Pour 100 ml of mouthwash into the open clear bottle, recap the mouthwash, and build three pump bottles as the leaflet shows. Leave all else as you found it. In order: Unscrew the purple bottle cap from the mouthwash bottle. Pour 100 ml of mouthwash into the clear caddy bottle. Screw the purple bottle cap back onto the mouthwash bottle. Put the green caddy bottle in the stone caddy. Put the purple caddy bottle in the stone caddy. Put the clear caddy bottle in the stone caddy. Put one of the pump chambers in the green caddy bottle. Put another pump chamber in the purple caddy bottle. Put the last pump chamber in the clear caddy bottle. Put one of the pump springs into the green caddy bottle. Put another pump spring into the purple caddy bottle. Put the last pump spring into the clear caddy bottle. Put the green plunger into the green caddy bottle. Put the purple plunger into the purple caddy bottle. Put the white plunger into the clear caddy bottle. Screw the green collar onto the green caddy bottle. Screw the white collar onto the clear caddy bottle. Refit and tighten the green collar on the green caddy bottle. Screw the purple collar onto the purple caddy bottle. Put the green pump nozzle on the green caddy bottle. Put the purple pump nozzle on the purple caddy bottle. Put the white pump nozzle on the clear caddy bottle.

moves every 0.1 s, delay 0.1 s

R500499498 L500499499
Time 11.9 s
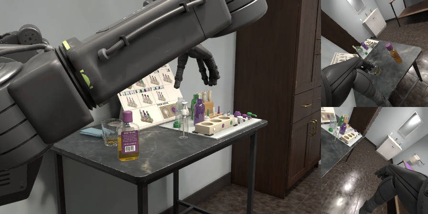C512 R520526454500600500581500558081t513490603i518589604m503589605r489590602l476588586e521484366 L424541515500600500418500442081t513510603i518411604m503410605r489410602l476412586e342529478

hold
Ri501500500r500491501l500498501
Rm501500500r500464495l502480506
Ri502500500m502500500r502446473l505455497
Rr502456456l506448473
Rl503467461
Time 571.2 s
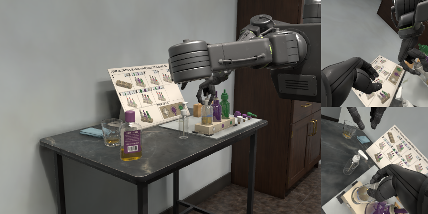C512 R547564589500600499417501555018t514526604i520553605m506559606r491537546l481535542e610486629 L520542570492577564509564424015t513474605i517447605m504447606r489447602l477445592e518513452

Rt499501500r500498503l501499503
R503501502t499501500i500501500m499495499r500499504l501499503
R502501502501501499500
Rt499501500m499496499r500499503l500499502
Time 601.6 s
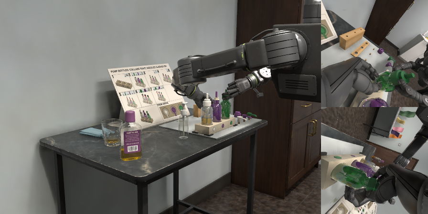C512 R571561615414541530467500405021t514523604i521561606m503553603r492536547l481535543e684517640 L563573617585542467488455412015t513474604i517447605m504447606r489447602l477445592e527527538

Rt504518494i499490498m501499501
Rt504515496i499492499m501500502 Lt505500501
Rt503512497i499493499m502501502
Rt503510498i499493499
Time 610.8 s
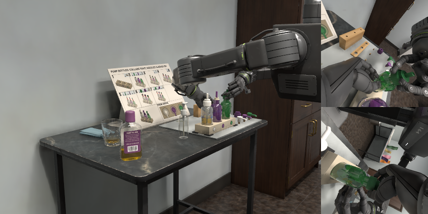C512 R570561615412543482520500402016t513525604i520559606m504549601r492534549l482534544e676531639 L564573617585542468489455412009t513471604i517450605m504448605r489447602l477445592e527527538

R501505501501478498500t500502499i500496499r499501500 Lt500503501i500497501m500499501
R501505502501478498500t500501500m501507504r499500501l500500501
R501505502501478498500t500499500r500500502l500499502 Lt500502500
R501505502501479498500i500497499r500500503l500499503 Li501498500
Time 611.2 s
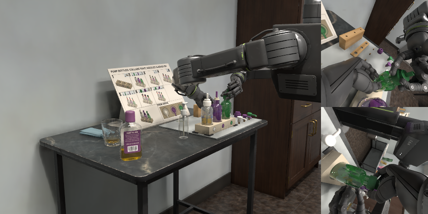C512 R570561615419544461543500410015t513525604i520560606m504547600r491535550l482534545e667534641 L564573617585542468489455412014t513473605i517447606m504447606r489447602l477445592e527527538

R501505501501482498500e472500504 Li501499500
R501505501501488499500t500497501m501511506r500499504l500499504
R502505500i500495499m502514506r500499504
Rm502516507l501499502
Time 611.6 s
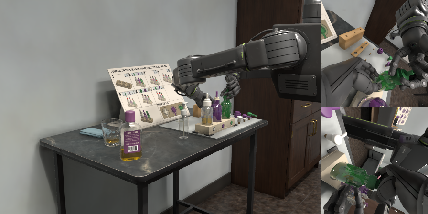C512 R570561615426544450556500417018t512523604i520561606m504547600r492534554l482533549e660534641 L564573617585542468489455412015t512474604i518446605m504447606r489447602l477445592e527527538

Ri500493499m503518507l501500501 L502500499i500501500
R502506500501499499500m503520507
R502506500i500492499m503522508
Ri500491499m504524508
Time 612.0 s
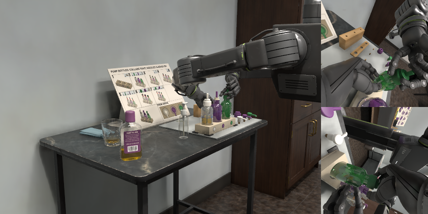C512 R570561615426545449557500418020t512522605i520561606m504548601r492534555l482533550e660534642 L564573617585542468489455412015t512474604i518446606m504447606r489447602l477445592e527527538

Ri499490498m504525508
Ri499488498m505527508 Li500501500
Ri499487497m505528507
Rm505530507 Li499502500
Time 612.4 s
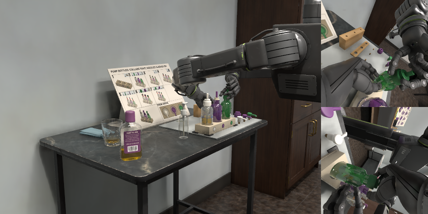C512 R570560615426544449557500418021t512522605i521562606m505549602r492534555l482533550e660534642 L564573617585542468489455412015t512474604i518447606m504447606r489447602l477445592e527527538

Ri498485496m506532506
Rm506530505
Ri498489497m498491498 Li500503499
Rm495480497
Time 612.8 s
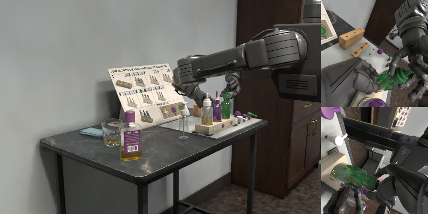C512 R571561614427545449557500418032t512522605i520556605m510577609r492533553l482533550e660534642 L564573617585542468489455411015t512474604i517446606m504447606r489447602l477445592e527527538

Rm496480497r500500503 Li500504499
Li500505499
hold
Ri500490497r500501504 Li500505498
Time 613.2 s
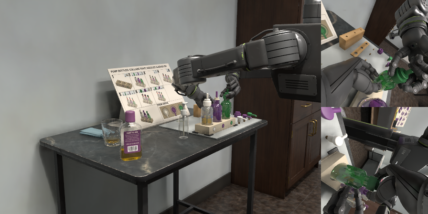C512 R571561614427546449557500418023t513522605i519556605m506558606r492533553l482533550e660534642 L564573617585542468489455411015t512474604i518446606m504447606r489447602l477445592e527527538

Li500506498
hold
Rr500501505
Li500506499
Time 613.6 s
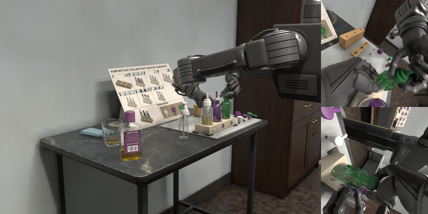C512 R571561614427546449557500418022t513522605i520556605m506557606r492533554l482533550e660534642 L564573617585542468489455411015t512474604i518446605m504447606r489447602l477445592e527527538

Rr500501505
Rr500501505 Li500507499
Li500507498
Rr500501505
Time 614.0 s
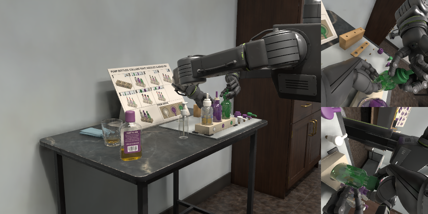C512 R571561614427545449557500418023t513522605i520557606m506557606r492534555l482533550e660534642 L564573617585542468489455411015t512474604i518447606m504447606r489447602l477445592e527527538

hold
hold
Ri499489496
Li499507498
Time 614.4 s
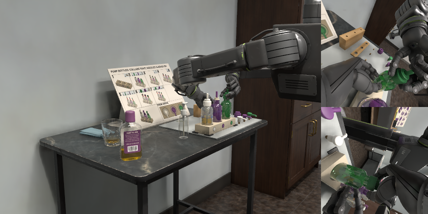C512 R571561614427545449557500418023t513522605i520557606m506557606r492534555l482533550e660534642 L564573617585542468489455412015t512474604i518447606m504447606r489447602l477445592e527527538

hold
hold
hold
Li500508498
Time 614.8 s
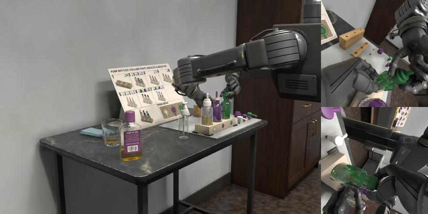C512 R571561614427545449557500418023t513522605i520557605m506557606r492534555l482533550e660534642 L564573617585542468489455411015t512474604i517447605m504447606r489447602l477445592e527527538

Ri498488497
hold
hold
Ri499487496r500500505 Li500508497
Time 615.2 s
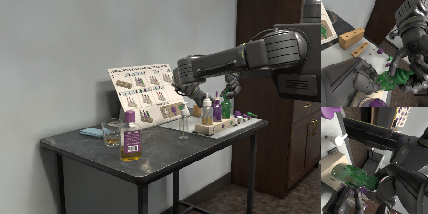C512 R571561614427545449557500418023t513522605i519557606m506557606r492534555l482533550e660534642 L564573617585542468489455411015t512474604i517447606m504447606r489447602l477445592e527527538

hold
hold
hold
hold
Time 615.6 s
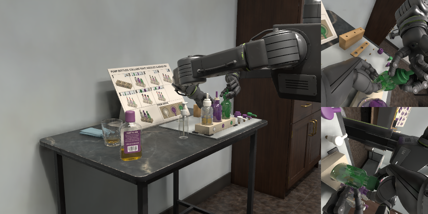C512 R571561614427545449557500418023t513522605i520557606m506557606r492533556l482533550e660534642 L564573617585542468489455411015t512474604i517447605m504447606r489447602l477445592e527527538

hold
Rr500501504
hold
hold
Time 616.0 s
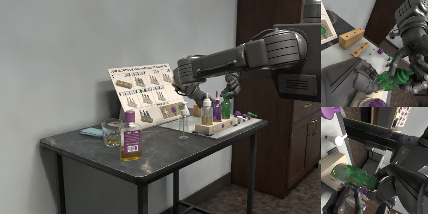C512 R571561614427545449557500418023t513522605i520557606m506557606r492533556l482533550e660534642 L564573617585542468489455411015t512474604i517447605m504447606r489447602l477445592e527527538

Ri499486495
Li501509498
hold
Rr499501504
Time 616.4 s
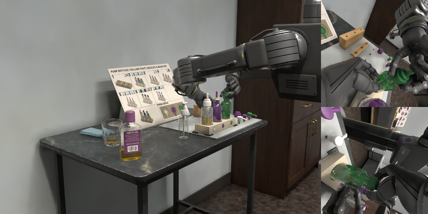C512 R571561614427545449557500418023t513522605i520557605m506557606r492533555l482533550e660534642 L564573617585542468489455412015t512474604i519447606m504447606r489447602l477445592e527527538

Li499509497
Ri499486495
hold
Rr500501503
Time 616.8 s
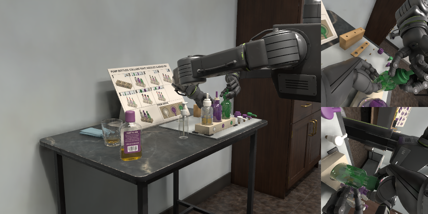C512 R571561614427545449557500418023t513522605i520557605m506557606r491533555l482533550e660534642 L564573617585542468489455411014t512474604i518447605m504447606r489447602l477445592e527527538

hold
hold
hold
Ri498486496
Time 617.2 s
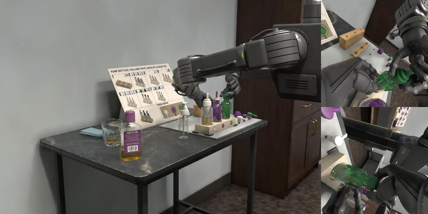C512 R571561614427545449557500418023t513522605i520557605m506557606r491533555l482533550e660534642 L564573617585542468489455411014t512474604i518447605m504447606r489447602l477445592e527527538

Rr501501504
hold
hold
hold
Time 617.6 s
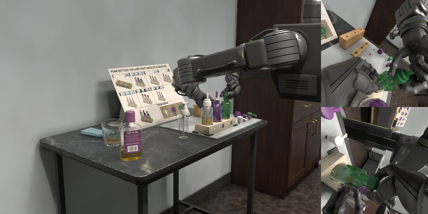C512 R571561614427545449557500418023t513522605i520557605m506557606r492534555l482533550e660534642 L564573617585542468489455411014t512474604i518447605m504447606r489447602l477445592e527527538

hold
Li499509497
hold
Rr499501504
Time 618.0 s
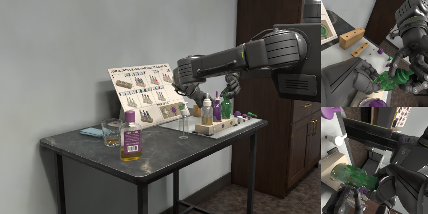C512 R571561614427545449557500418023t513522605i520557605m506557606r492534555l482533550e660534642 L564573617585542468489455411014t512474604i518447605m504447606r489447602l477445592e527527538

hold
hold
Ri498486495r500501505 Li499508497
hold
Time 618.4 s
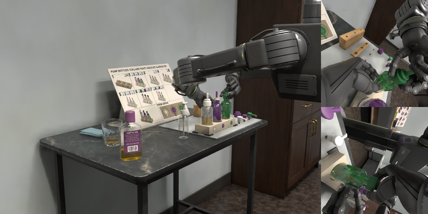C512 R571561614427545449557500418023t513522605i520557605m506557606r491534555l482533550e660534642 L564573617585542468489455411014t512474604i517448605m504447606r489447602l477445592e527527538

hold
hold
hold
Li501505499
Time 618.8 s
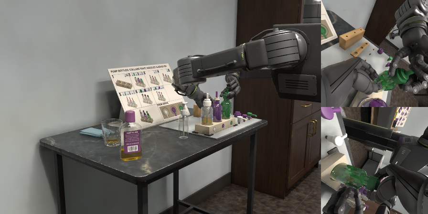C512 R571561614427545449557500418022t513522605i519557605m506557606r492534555l482533550e660534642 L564573617585542468489455411013t512474604i516450604m504447606r489447602l477445592e527527538

Li501504499
Ri499486495
Li501503499
Rr500500505
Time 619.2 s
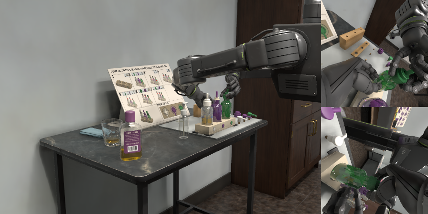C512 R571561614427545449557500418022t513522605i520557605m506557606r492534555l482533550e660534642 L563573617585542468489455411013t512474604i517451604m504447606r489447602l477445592e527527538

Ri499486495 Li500501500
hold
Li500500501
hold
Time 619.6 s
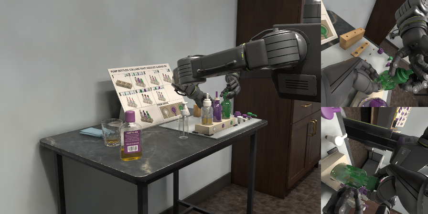C512 R571561614427545449557500418022t513522605i520556605m506557606r492533555l482533550e660534642 L563573617585542468489455411013t512474604i517450604m504447606r489447602l477445592e527527538

Rr500501505 Li500499501
hold
Rr500502504 Li500498501
hold
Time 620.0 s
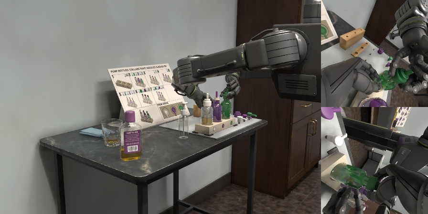C512 R571561614427545449557500418022t513522605i520556605m506557606r492533555l482533550e660534642 L563573617585542468489455411013t512474604i517450605m504447606r489447602l477445592e527526538

Ri499487496 Li501497501
hold
Rr500501505 Li501497500
Ri498487496
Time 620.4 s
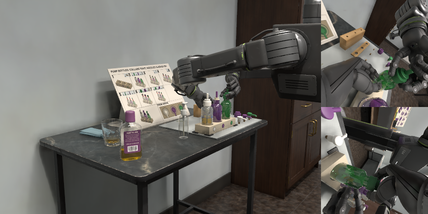C512 R571561614427545449557500418022t513522605i521556605m506557606r492533555l482533550e660534642 L563573617585542468489455411014t512474604i518448605m504447606r489447602l477445592e527526538

Li500498500
hold
Ri498488496 Li500498501
Rr499501506
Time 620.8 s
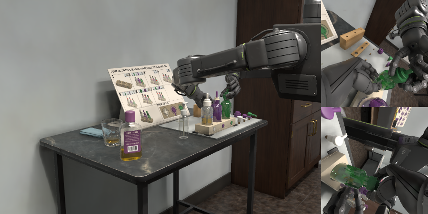C512 R571561614427545449557500418022t513522605i520556605m506557606r492533555l482533550e660534642 L563573617585542468489455411014t512474604i518448605m504447606r489447602l477445592e527526538

Li500498501
hold
hold
Rr500502505
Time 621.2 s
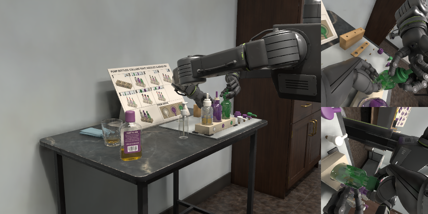C512 R571561614427545449557500418022t513522605i519556605m506557606r491533555l482533550e660534642 L563573617585542468489455411015t512474604i518446606m504447606r489447602l477445592e527527538

Ri499489497
Li500501500
hold
Rr501501505 Li500502500
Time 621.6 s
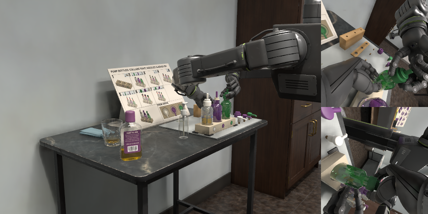C512 R571561614427545449557500418022t513522605i520556605m506557606r491534555l482533550e660534642 L563573617585542468489455411015t512474604i518446606m504447606r489447602l477445592e527527538

hold
hold
Ri500489496
Li500502499
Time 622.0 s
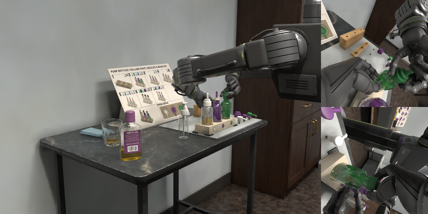C512 R571561614427545449557500418022t513522605i520556605m506557606r492534555l482533550e660534642 L563573617585542468489455411015t512474604i518446606m504447606r489447602l477445592e527527538

hold
Li500503499
hold
hold
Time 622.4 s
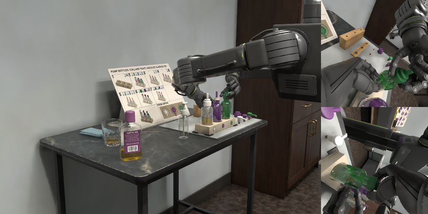C512 R571561614427545449557500418022t513522605i521557605m506557606r492534555l482533550e660534642 L564573617585542468489455411015t512474604i518446605m504447606r489447602l477445592e527527538

Ri498489497
Rr499501504
Li500504500
hold
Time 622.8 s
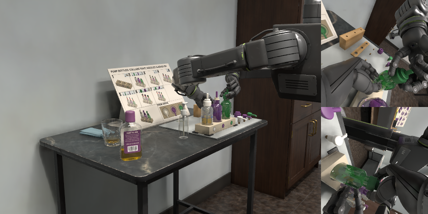C512 R571561614427545449557500418022t513522605i520557605m506557606r492534555l482533550e660534642 L564573617585542468489455411015t512474604i518447605m504447606r489447602l477445592e527527538

Li500504499
hold
Rr500500504
hold
